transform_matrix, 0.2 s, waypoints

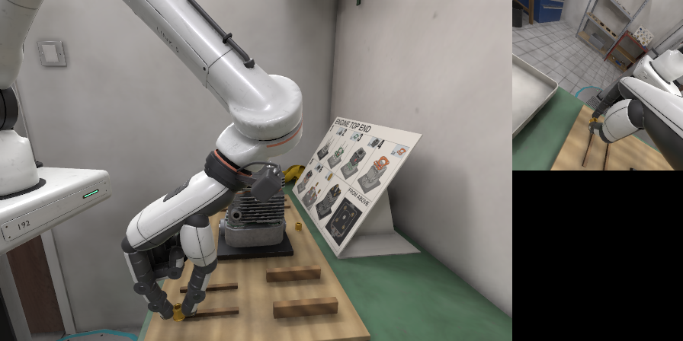R 516 -124 859, 1 0 -100, -96 -26 -1, 0, tips 22 50 176, 24 80 179, 9 62 96, -13 57 85, -30 57 77. Base. Camera 686 -410 1144, -18 94 -28, 98 18 -1
matrix: 0.263 -0.965 0.008 0.516 -0.965 -0.263 0.001 -0.124 0.001 -0.008 -1.000 0.859; gripper: 0.000; thumb: 0.022 0.050 0.176; index: 0.024 0.080 0.179; middle: 0.009 0.062 0.096; ring: -0.013 0.057 0.085; little: -0.030 0.057 0.077
base: 0.000 0.000 0.000

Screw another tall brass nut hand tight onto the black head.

matrix: 0.263 -0.965 0.004 0.516 -0.965 -0.263 0.000 -0.124 0.001 -0.004 -1.000 0.876; thumb: 0.023 0.066 0.172; index: 0.026 0.064 0.173; middle: 0.009 0.062 0.093; ring: -0.015 0.058 0.082; little: -0.030 0.058 0.075
